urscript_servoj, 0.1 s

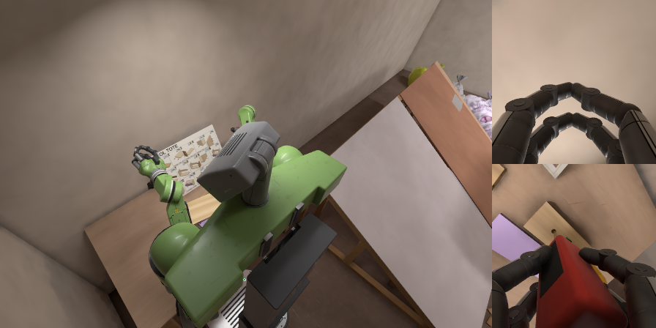R joints 31 16 53 54 50 -143 65, 540 -502 227, 14 -20 -97, 72 -65 24, 26, tips 21 -29 146, 18 13 144, -18 6 140, -18 -23 149. L joints -23 -24 65 104 -5 -67 -86, 583 72 494, 100 -7 1, 6 89 46, 0, tips 19 2 145, 18 -6 147, -18 -5 145, -18 3 145. Torso joints 734. Base. Camera -171 251 1158, 47 -49 -74, -70 -71 3
servoj([0.5411, 0.2876, 0.9273, 0.9394, 0.8764, -2.4937, 1.1338]) # right
rq_move(203) # right
set_thumb([0.021, -0.029, 0.146]) # right
set_index([0.018, 0.013, 0.144]) # right
set_middle([-0.018, 0.006, 0.140]) # right
set_ring([-0.018, -0.023, 0.149]) # right
servoj([-0.4046, -0.4225, 1.1345, 1.8222, -0.0881, -1.1652, -1.4998]) # left
rq_move(255) # left
set_thumb([0.019, 0.002, 0.145]) # left
set_index([0.018, -0.006, 0.147]) # left
set_middle([-0.018, -0.005, 0.145]) # left
set_ring([-0.018, 0.003, 0.145]) # left
set_torso([0.734])
set_base([0.000, 0.000, 0.0000])

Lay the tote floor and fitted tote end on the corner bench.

servoj([0.5419, 0.2788, 0.9065, 0.9545, 0.8563, -2.4650, 1.1126]) # right
rq_move(233) # right
set_thumb([0.018, 0.019, 0.119]) # right
set_index([0.021, -0.029, 0.113]) # right
set_middle([-0.014, -0.027, 0.118]) # right
set_ring([-0.017, 0.031, 0.114]) # right
set_thumb([0.019, -0.032, 0.118]) # left
set_index([0.018, 0.042, 0.102]) # left
set_middle([-0.018, 0.040, 0.105]) # left
set_ring([-0.018, -0.041, 0.103]) # left
